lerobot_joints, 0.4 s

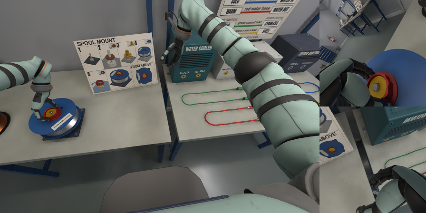R joints 81 34 -45 55 129 -127 146, 589 -108 264, -32 72 -62, 24 -57 -79, 50, tips 13 8 105, 20 71 105, 5 71 106. L joints 82 58 -103 56 -117 123 -53, 481 444 116, 0 0 -100, 94 -35 0, 51, tips 16 -7 105, 19 -71 105, 4 -70 105. Torso joints 274. Base. Camera 119 -10 610, 56 -9 -83, -14 -99 1
{"right_j1.pos": 81.0, "right_j2.pos": 34.1, "right_j3.pos": -45.2, "right_j4.pos": 54.7, "right_j5.pos": 129.1, "right_j6.pos": -127.2, "right_j7.pos": 146.3, "right_grip.pos": 62, "right_thumb_x.pos": 12.6, "right_thumb_y.pos": 8.4, "right_thumb_z.pos": 104.7, "right_index_x.pos": 20.2, "right_index_y.pos": 71.0, "right_index_z.pos": 105.0, "right_middle_x.pos": 5.3, "right_middle_y.pos": 70.5, "right_middle_z.pos": 105.6, "left_j1.pos": 82.4, "left_j2.pos": 57.8, "left_j3.pos": -103.3, "left_j4.pos": 55.9, "left_j5.pos": -116.8, "left_j6.pos": 122.9, "left_j7.pos": -52.8, "left_grip.pos": 64, "left_thumb_x.pos": 16.1, "left_thumb_y.pos": -6.8, "left_thumb_z.pos": 104.6, "left_index_x.pos": 19.2, "left_index_y.pos": -71.4, "left_index_z.pos": 105.2, "left_middle_x.pos": 3.8, "left_middle_y.pos": -70.1, "left_middle_z.pos": 105.2, "t1.pos": 273.8, "forward.pos": 0.0, "left.pos": 0.0, "turn_left.pos": 0.0}

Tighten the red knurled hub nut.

{"right_j1.pos": 81.0, "right_j2.pos": 34.0, "right_j3.pos": -45.2, "right_j4.pos": 54.7, "right_j5.pos": 129.1, "right_j6.pos": -127.2, "right_j7.pos": 146.3, "right_grip.pos": 61, "right_thumb_x.pos": 12.6, "right_thumb_y.pos": 8.9, "right_thumb_z.pos": 104.7, "right_index_x.pos": 20.2, "right_index_y.pos": 71.0, "right_index_z.pos": 105.0, "right_middle_x.pos": 5.3, "right_middle_y.pos": 70.3, "right_middle_z.pos": 105.5, "left_j1.pos": 86.2, "left_j2.pos": 63.7, "left_j3.pos": -106.9, "left_j4.pos": 75.5, "left_j5.pos": -125.9, "left_j6.pos": 110.7, "left_j7.pos": -60.5, "left_grip.pos": 45, "left_thumb_x.pos": 6.9, "left_thumb_y.pos": -40.9, "left_thumb_z.pos": 96.6, "left_index_x.pos": 18.9, "left_index_y.pos": -55.2, "left_index_z.pos": 103.4, "left_middle_x.pos": 5.6, "left_middle_y.pos": -54.1, "left_middle_z.pos": 101.2, "t1.pos": 273.8, "forward.pos": 0.0, "left.pos": 0.0, "turn_left.pos": 0.0}
